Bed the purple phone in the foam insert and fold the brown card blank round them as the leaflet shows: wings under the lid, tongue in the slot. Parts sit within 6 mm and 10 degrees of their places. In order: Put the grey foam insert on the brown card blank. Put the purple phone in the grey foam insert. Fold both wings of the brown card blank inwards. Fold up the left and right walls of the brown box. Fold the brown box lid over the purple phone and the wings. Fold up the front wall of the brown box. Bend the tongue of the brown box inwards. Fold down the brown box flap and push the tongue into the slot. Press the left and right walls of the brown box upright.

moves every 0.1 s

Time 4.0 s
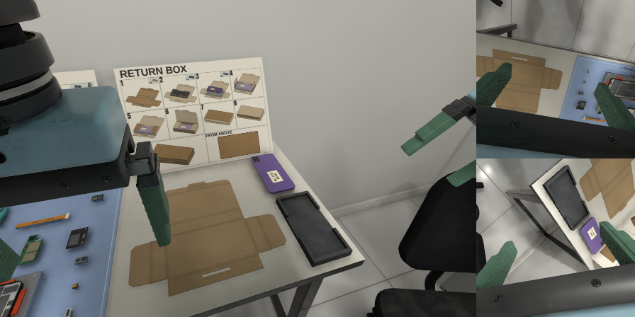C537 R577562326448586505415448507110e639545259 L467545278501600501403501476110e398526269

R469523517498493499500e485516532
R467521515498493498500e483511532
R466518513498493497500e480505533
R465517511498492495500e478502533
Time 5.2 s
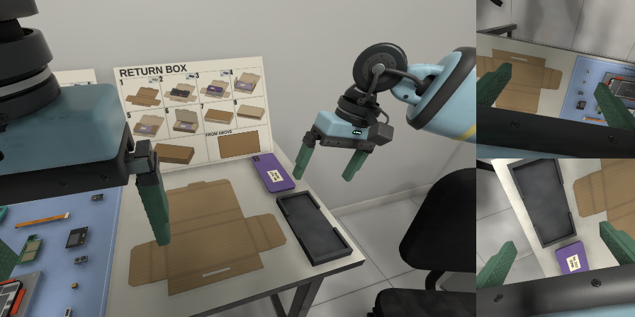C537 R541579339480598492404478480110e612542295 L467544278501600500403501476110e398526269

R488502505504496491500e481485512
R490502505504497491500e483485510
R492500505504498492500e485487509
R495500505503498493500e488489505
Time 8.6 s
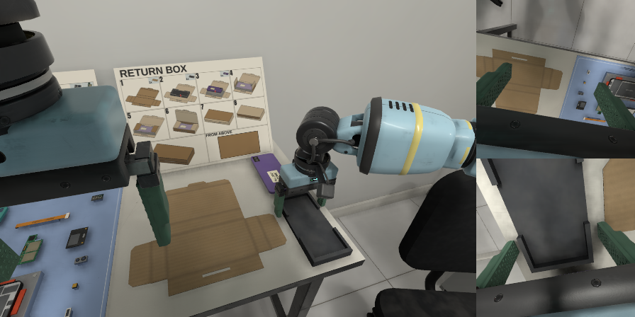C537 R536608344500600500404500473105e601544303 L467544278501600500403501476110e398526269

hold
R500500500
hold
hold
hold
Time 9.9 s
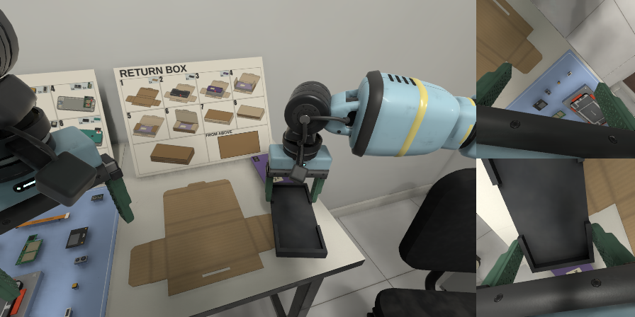C537 R526595339500600500401500512087e596538304 L450562290500600500440500420110e383521256

R467500484500536500500 L468535522500462501500e483517489
R467501484500537500500 L468534522500463500500e485515489
R466503483500537501500 L468534521500463500500
R465507482500537501500 L469533520501464501500
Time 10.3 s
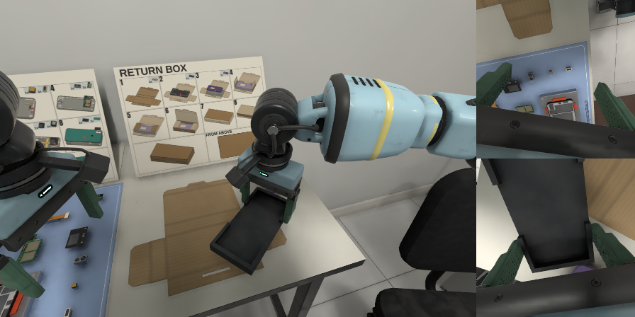C537 R511596332500600500421500562087e586537308 L437576299500600499492499400110e377527252

R466511483499537500500e471499507 L474528518501470501500
R468513484499536500500 L479522515500475500500
R472514486500531501500 L486515510500483500500
R478515488500525501500 L491509506501490501500
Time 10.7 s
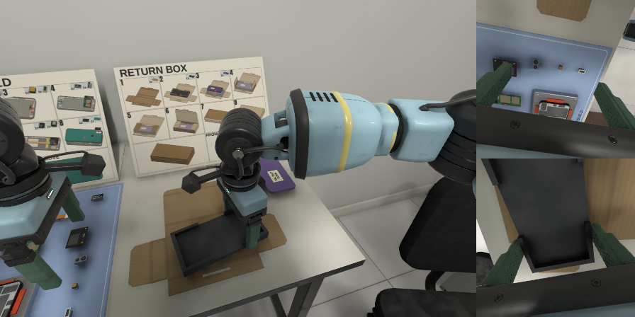C537 R498602325500600500460500592087e575538311 L429585305500600499524499403110e375533250

R485511492500517500500 L496504503501495501500
R491507496500510500500
R496503498500505500500
hold
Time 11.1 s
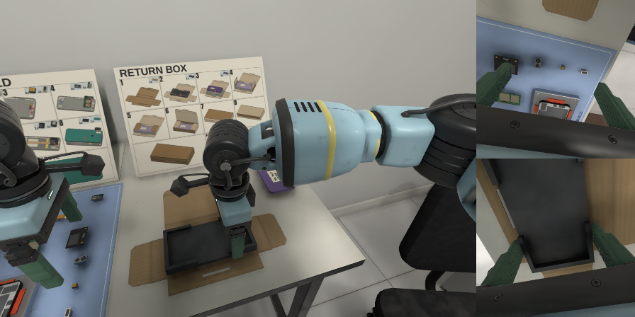C537 R495604324500600500473500596087e570540312 L428586306500600500527500404110e375533250

hold
hold
R502504502
R503507503500501500500
R502508502
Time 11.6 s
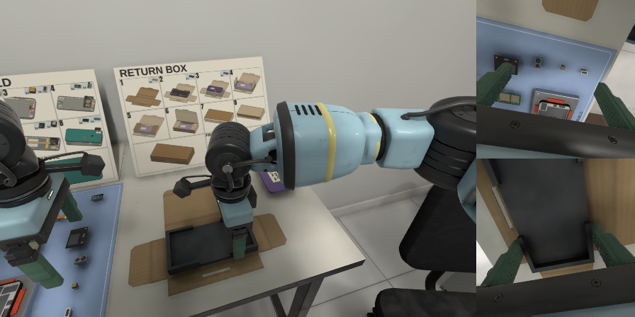C537 R495606324500600500474500596087e571541312 L428586306499600500527500404110e374533250

R501507501
R500506500
R500505500500500500518
hold
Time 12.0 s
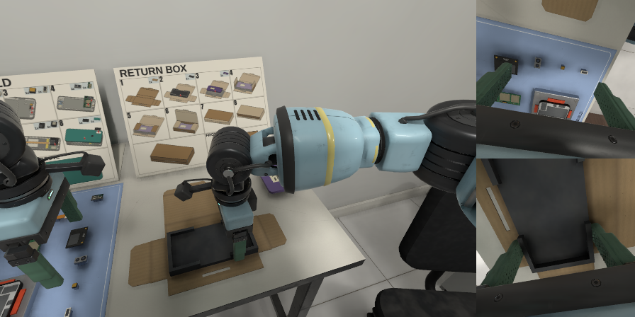C537 R496608325500600500474500597096e571542312 L428586306499600500527500404110e374533250

hold
hold
hold
hold
R500491500
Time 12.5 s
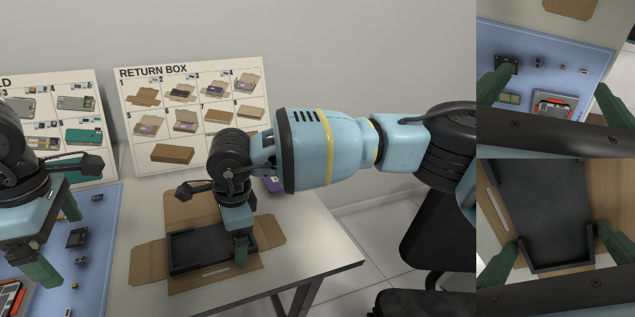C537 R496609325500600500474500597105e571542312 L428586306500600500527500404110e374533250

R500481501
R502472504501497500500
R504470509500492500500
R508475518500486500500
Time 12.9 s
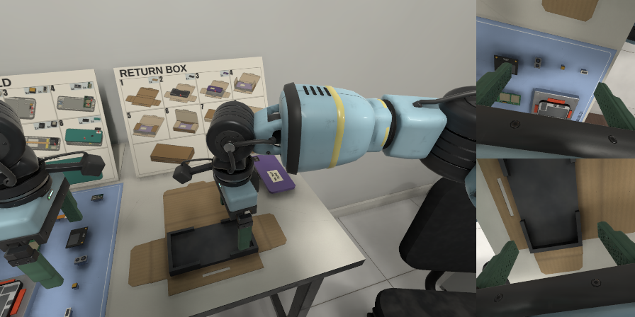C537 R497597327500600500466500594105e572537311 L428586306500600500527500404110e375533250

R512484526500479500503
R516493535500471500500
R518498541500466500500
R520501544500463500500e502502500
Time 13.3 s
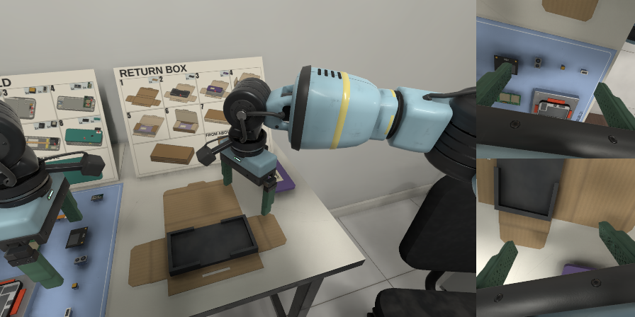C537 R504594343500600500429500570108e574537311 L428586306499600500527500404110e374533250

R520501545500463500500
R520500545501462500500
R520500544501462500500
R520501544501463500500
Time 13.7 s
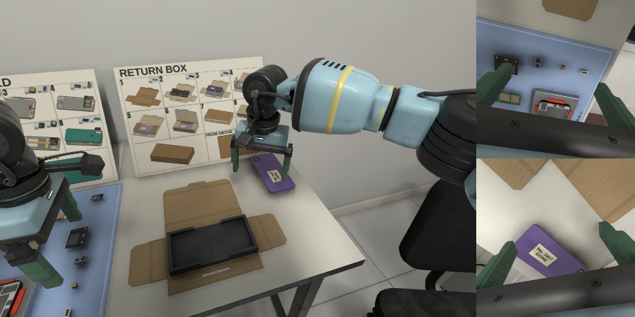C537 R514594362500600500402500521108e572539311 L428586306499600500527500404110e374533250

R518501542500465500500
R516501536500469500500
R513501530501474500500
R509501522501481499500
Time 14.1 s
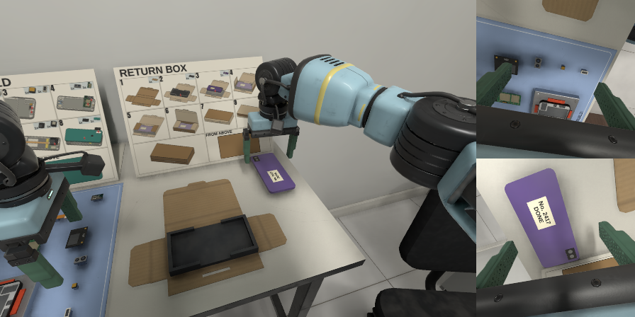C537 R521594376499600499402499479108e564541312 L428586306499600500527500404110e374533250

R505501514501488499500
R502501507
hold
hold
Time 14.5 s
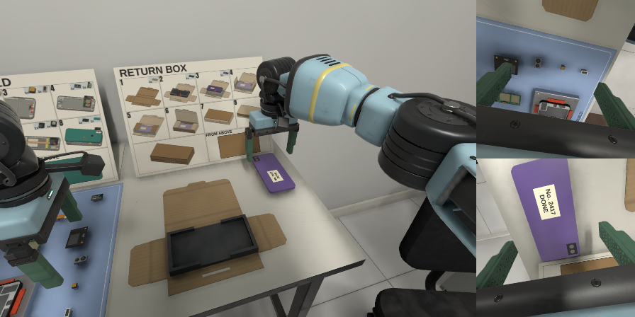C537 R521594379500600500404500472108e560541312 L428586306499600500527500404110e374533250

R502508501
R503517502500501500495
R503521502
R501519500500501500488
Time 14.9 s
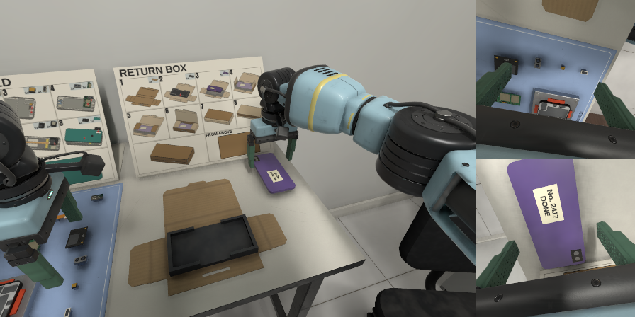C537 R523601380500600500404500473097e560544312 L428586306500600500527500404110e374533250

R500516500
R500513500
R499510500
R500506500
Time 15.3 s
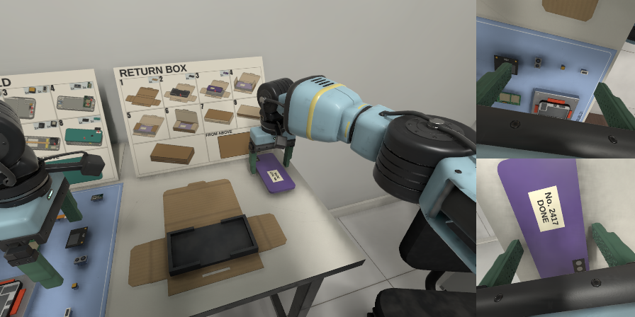C537 R522606380500600500404500473092e560547312 L428586306500600500527500404110e375533250

hold
hold
hold
R500500500500500500478
hold
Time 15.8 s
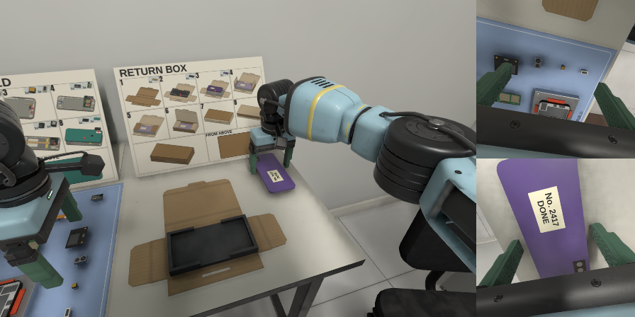C537 R523606379500600500404500473087e560547312 L428586306500600500527500404110e375533250

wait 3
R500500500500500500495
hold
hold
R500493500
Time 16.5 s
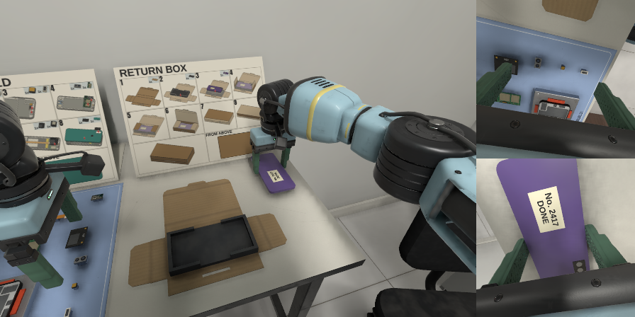C537 R523606379501600500404500473074e560547312 L428586306500600500527500404110e375533250

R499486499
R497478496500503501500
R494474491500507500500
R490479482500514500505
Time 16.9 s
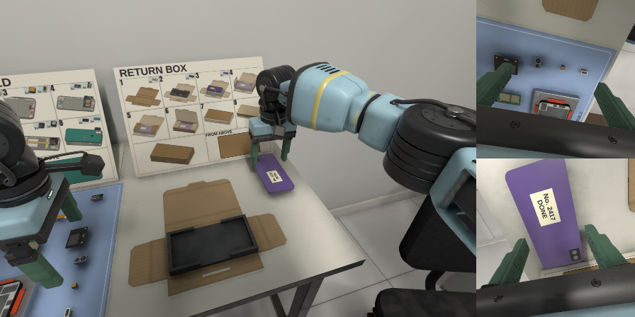C537 R521597377500600500402500481075e562543312 L428586306500600500527500404110e374533250

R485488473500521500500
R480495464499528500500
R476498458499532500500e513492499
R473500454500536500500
